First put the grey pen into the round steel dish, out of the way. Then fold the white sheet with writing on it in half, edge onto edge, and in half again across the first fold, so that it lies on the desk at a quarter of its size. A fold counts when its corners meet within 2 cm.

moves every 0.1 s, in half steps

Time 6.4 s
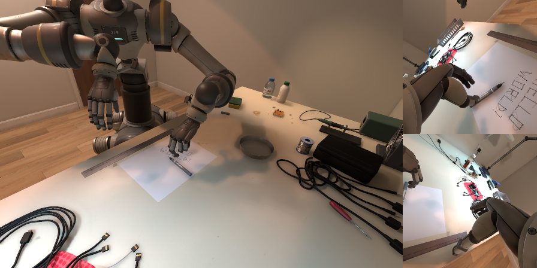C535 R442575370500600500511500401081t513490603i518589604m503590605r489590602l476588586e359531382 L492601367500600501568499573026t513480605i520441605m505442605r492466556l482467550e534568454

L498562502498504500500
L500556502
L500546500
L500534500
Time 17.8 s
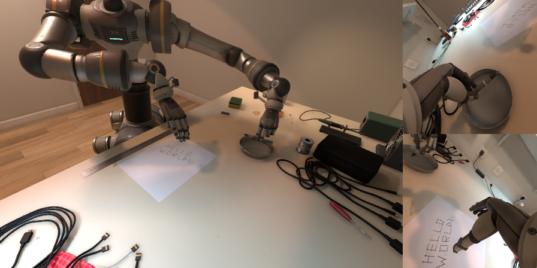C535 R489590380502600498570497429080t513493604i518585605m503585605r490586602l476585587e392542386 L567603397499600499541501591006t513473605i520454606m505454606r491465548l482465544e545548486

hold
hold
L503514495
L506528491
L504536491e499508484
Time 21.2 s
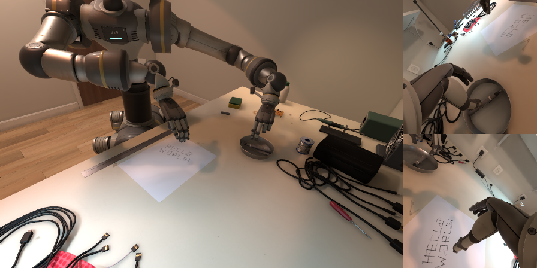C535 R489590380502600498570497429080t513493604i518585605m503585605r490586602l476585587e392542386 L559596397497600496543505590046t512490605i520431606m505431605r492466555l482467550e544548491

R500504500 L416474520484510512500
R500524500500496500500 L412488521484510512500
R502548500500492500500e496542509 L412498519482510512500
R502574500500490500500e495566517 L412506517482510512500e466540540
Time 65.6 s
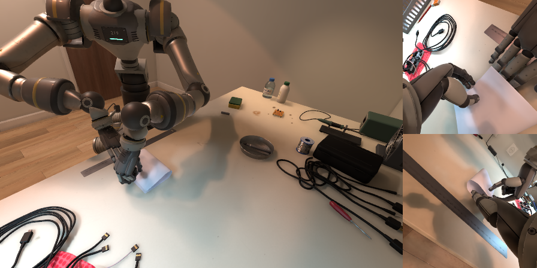C535 R436619378494600504578507438025t546587562i522620582m504629585r485623580l466603571e343557393 L459613351523594525561466571022t513478604i520444605m505444605r492467555l482467550e505574420

L500506500472500524500t500503500i500497500m500497500
L502508500472500524500
Rm501487512 L502508502472500524500
L503506503472500524500m500499500
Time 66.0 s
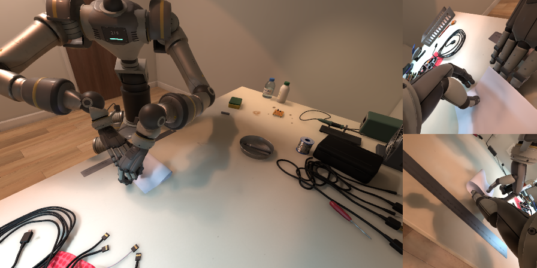C535 R436619378495600504578507438025t546587562i522620582m503629585r485623580l466603571e343557393 L458614350505600505565492576027t513481604i520441605m505441605r492467555l482467550e511579431

L503504503474500522500
L504504501479500519500
L502504502490500510500
hold
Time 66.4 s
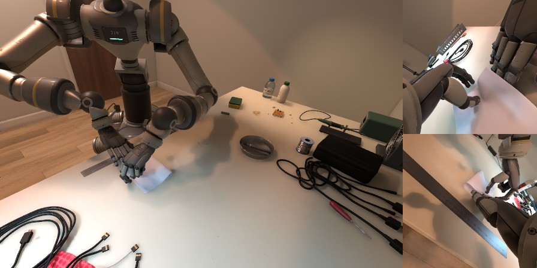C535 R437618378494600504578507438025t546587562i522620582m504629585r485623580l466603571e343557393 L458614350493599491565512575028t513481604i520441605m505440605r492467555l482467550e514582439

L500506498500500500500t500500501
Rm501487512 Lt500500501
R498508502
R505498497 L500506500
R509490494m501487512
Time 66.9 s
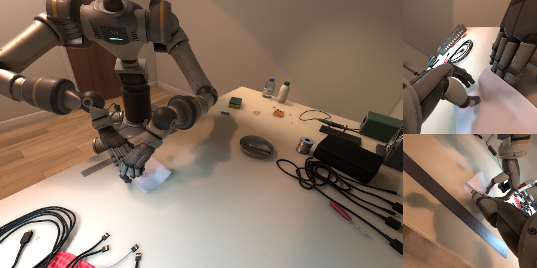C535 R437618378494600505578507438024t546587562i522620582m504627587r485623580l466603571e343557392 L458614350492599490565512575028t513481605i520441605m505440605r492467555l482467550e514582439

R504490501505504505500
R491494514503508503500m501492507 Lt499500500
R465496530m500496504
R449488537m500499501
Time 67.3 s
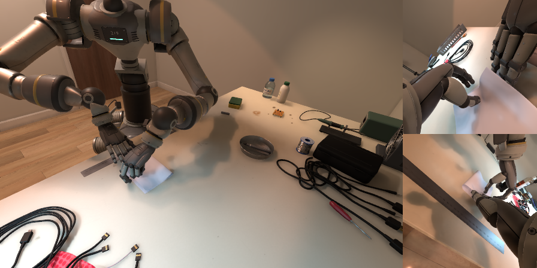C535 R435616380493600506575509435020t546587562i522620582m504620594r485623580l466603571e341556393 L458614350492599490565512575028t513481605i520441605m505440605r492467555l482467550e514582439

R464458522m500501499
R494434501m500507493
R516444488m499508492
R527472482m499507493
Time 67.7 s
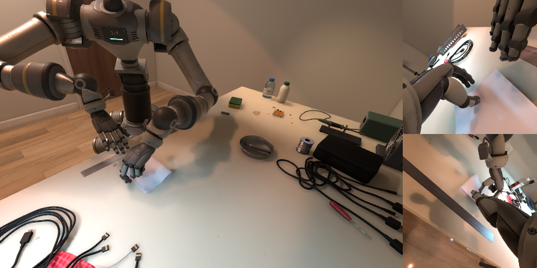C535 R431605382492600506575510435023t546587562i522620582m504625590r485623580l466603571e337551392 L458614350492599490565512575028t513481605i520441605m505440605r492467555l482467550e514582439

R539498471
R542516469m500502498 Lt499500499
R532530477
R516538488
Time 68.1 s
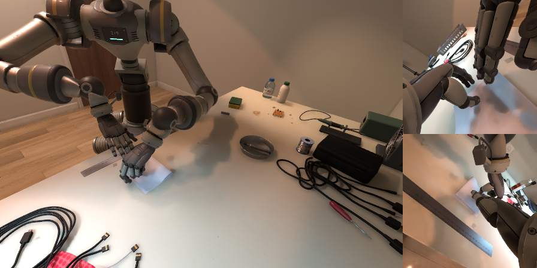C535 R439608377492599507575510435025t546587562i522620582m504629586r485623580l466603571e345552389 L458614350492599490565512575028t512481604i520441605m505440605r492467555l482467550e514582439

R505536497
R502532500
R500530500
R498532500 Lt500500501
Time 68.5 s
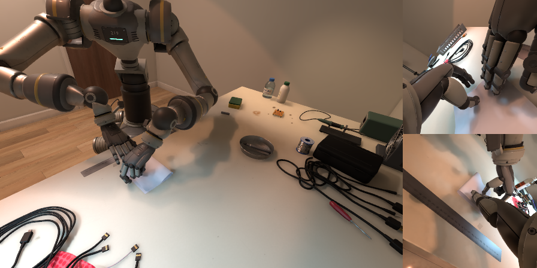C535 R440615376492599507575510435025t546587562i522620582m504629586r485623580l466603571e347556390 L459614350492599490565512575028t512481604i520441605m505440605r492467555l482467550e514582439

R491532506
R486528513
R490518508
Rm500496505 Lt500501500
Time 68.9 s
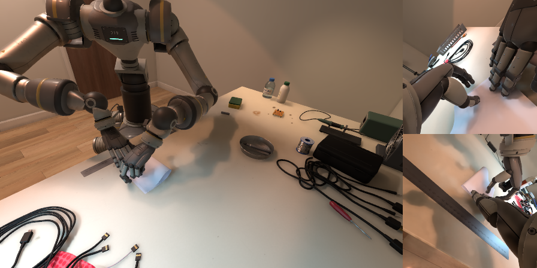C535 R438619378493600506576509435027t546587562i522621581m503633580r485624580l466603571e345558392 L458614350492599490565512575027t513481605i520441605m505440605r492467555l482467550e514582439

Rm500494507
Rm500493508
R497506503m501492509 L500502498t500498500i500501500m500502500
Rm501491510 L495486495m500501500
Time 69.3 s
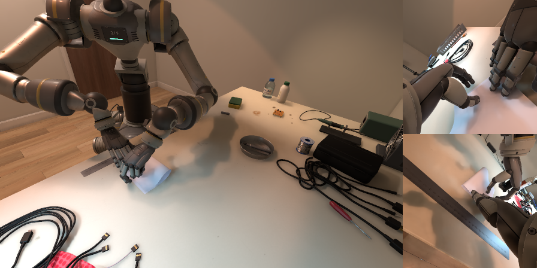C535 R438619378494600505576508435027t546587562i522621581m503633580r485624580l466603571e345558392 L458614350493599491565512575026t513480604i520441605m505441605r492467555l482467550e514582439

Rm501490511 L492468491502500500500t500497500m500501500r500500499l501500499
Rm501490512 L496454491505500495500t500499500i500502500m500502500r500499500l501500500
Rm501489512 L507452496510500492500t500497500i500501500r500500499
Rm501489513 L526448507514500489500r500500499l500500499
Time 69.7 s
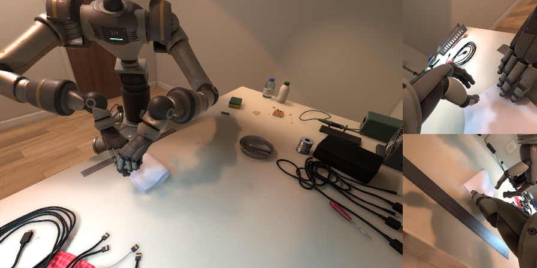C535 R438619378494600505576508435026t546587562i522620581m503632582r485623580l466603571e345558392 L459604349497600496565505576022t513477604i520443605m505443605r492466555l483467550e514579434

Rm501488513 L547452521514500489500t499500500r500500501l500500501
L562470532514500489500t500501500i500501500r500500501
Rm501487513 L565492537514500489500l500500501
Rm501487513 L552514532514500489500t500501500
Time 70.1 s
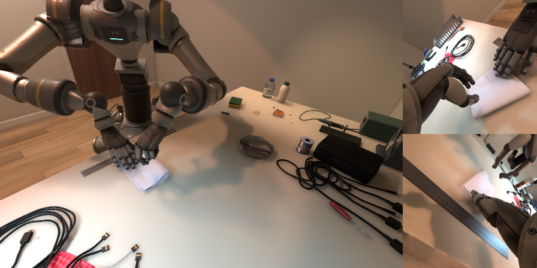C535 R438619378494600504576507435026t546587562i522620582m504631583r485623580l466603571e345558393 L472599356505600506565492576021t513477604i520443605m505443605r492466556l482467550e522573436

Rm501486513 L534528525512500489500
Rm501486513 L523542520
L518550517503500497500e511502524
Rm500486513 L513552514
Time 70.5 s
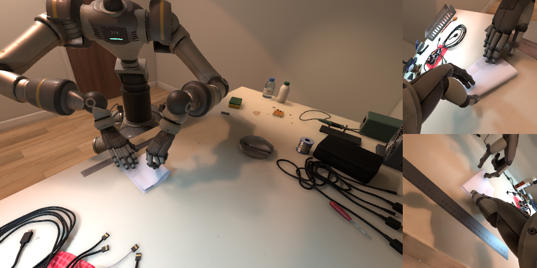C535 R438619378495600504576507435025t546587562i522620582m504630584r485623580l466603571e345558393 L477608361509599511564486575022t513478604i520444605m505443605r492466556l482467550e525572440

Rm500486513 L506546507
Rm500486513 L502530502
Rm500486514
hold
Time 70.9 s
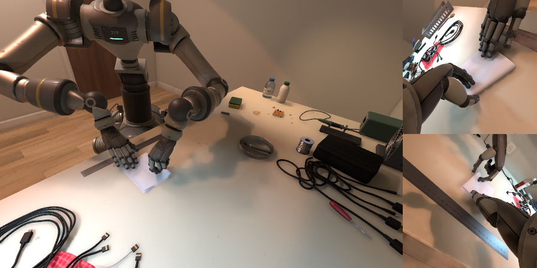C535 R438619378495600504576507435025t546587562i522620582m503630585r485623580l466603571e344558393 L478613362509599511564486575022t513478604i520444605m505443605r492466556l482467550e525574442

L500500500
Rm501485514 L502496500500504500500
L514482497500514500500
L527470494500526500500
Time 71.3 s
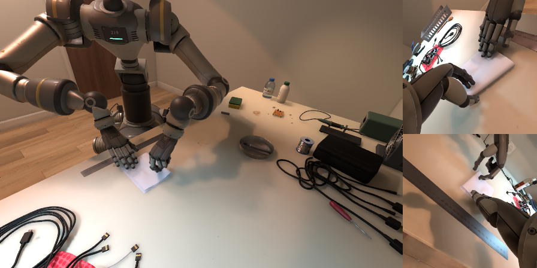C535 R438619378495600504576506435025t546587562i522620582m504629585r485623580l466603571e344558393 L479611361510599510570486570022t513478604i520444605m505443605r492466556l482467550e525573442

L541480493500532500500
Rm501485513 L546502494500530500500
L533526499
L517540503500504500500
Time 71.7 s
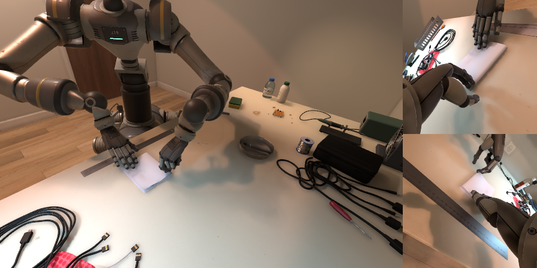C535 R438619378495600504576506435025t546587562i522620582m504629585r485623580l466603571e344558393 L487613361512599508580486558022t513478604i520444605m505443605r492466556l482467550e528569442

Rm500485513 L505534503
L500512502
L495486505
L484466512502500500500i500499501
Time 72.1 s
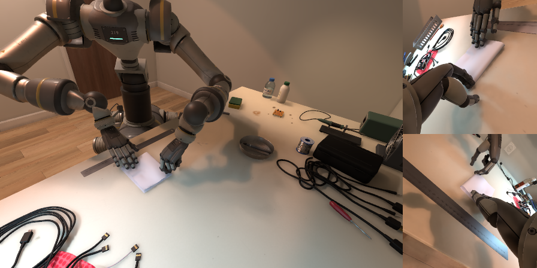C535 R438619378495600504576506435025t546587562i522620582m503629585r485623580l466603571e344558393 L486612362512599508580486558022t513478604i520444605m505444605r492466556l482467550e528570443

L466470522
Rm501485513 L457494530
L474524524
L495536513
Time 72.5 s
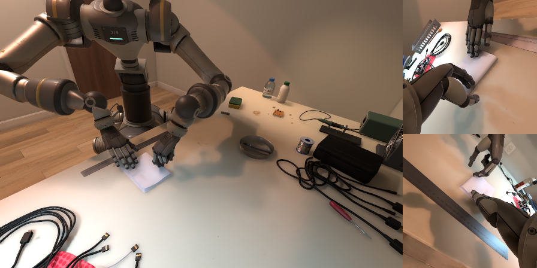C535 R438619378495600504576506435025t546587562i522620582m504629586r485623580l466603571e344558393 L480613367512599508580486558022t513478604i520443606m505443605r492466556l482467550e528571445

L503530505
L500512502
Rm500486513 L495488505
L484468512
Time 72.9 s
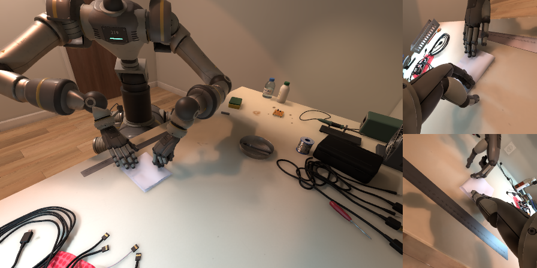C535 R438618378495600504576506435024t546587562i522620582m504629586r485623580l466603571e344558393 L479612368511599508580486558022t513478604i520444606m505444605r492466556l482467550e528571446

L466472522
L458494531
L475524526
L496536511
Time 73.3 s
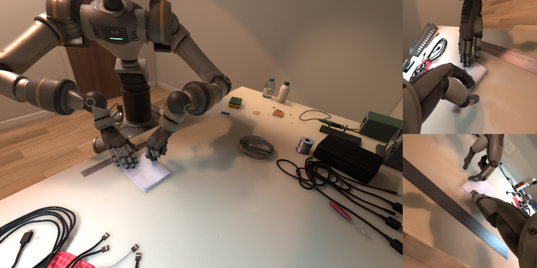C535 R438618378495600504576506435025t546587562i522620582m504629586r485623580l466603571e344558393 L473613374511599508580486558022t513478604i520443606m505444605r492466556l482467550e528572447

L503530503
L500512502
L495488505
L486470513
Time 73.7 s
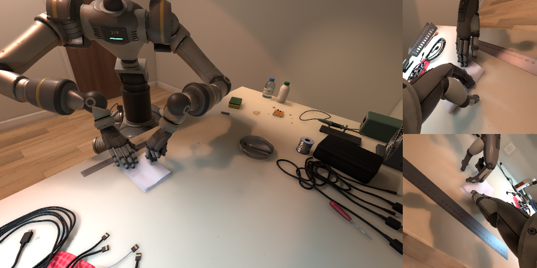C535 R438618378495600504576506435025t546587562i522620582m504629586r485623580l466603571e344558393 L472612375511599508580486558022t513478604i520443606m505444605r492466556l482467550e528573448

Rm500486512 L468472521
L459494529
Rm500487512 L472522524
L495536513
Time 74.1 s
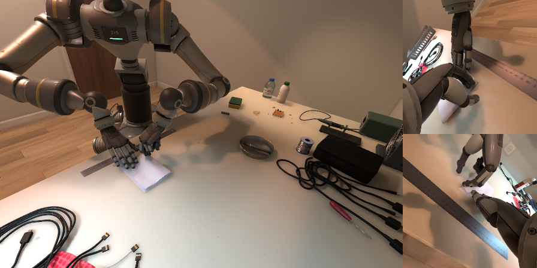C535 R438618378495600504576506435025t546587562i522620582m504629586r485623580l466603571e344558393 L466613380512599508580486558022t513478604i520443606m505444605r492466556l482467550e528574449

L503530503
L502518502
L504514501
L504514501i500499500
hold
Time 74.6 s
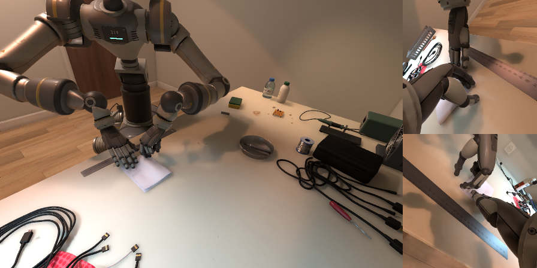C535 R438618378495600504576506435025t546587562i522620582m504629585r485623580l466603571e344558393 L466614380511599507580487558021t513478604i520444605m505444605r492466556l482467550e527575451

Lm500498501
L504506501
L504484501
L509466492
L524468460500498500500
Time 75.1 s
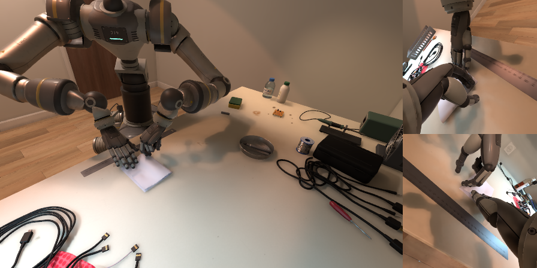C535 R438619378495600504576506435025t546587562i522620582m504629586r485623580l466603571e344558393 L467611380511599508580486558022t513478604i520443605m505443606r492466556l482467550e528573450

L538488439500496500500
L529514455m500501500
L511530485
L505528505
